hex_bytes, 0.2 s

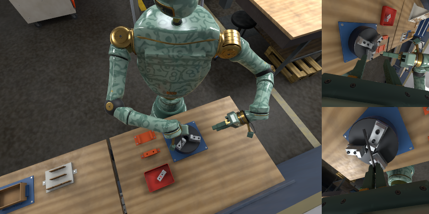R 105 869 282, 32 92 23, -95 32 5, 4. L 283 805 280, -75 64 -15, -63 -77 -13, 42. Base. Camera 1029, -1 89 45, 100 1 0

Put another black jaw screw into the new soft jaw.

8BB7B08086608712F3FFF8008008008008008009E9800800800
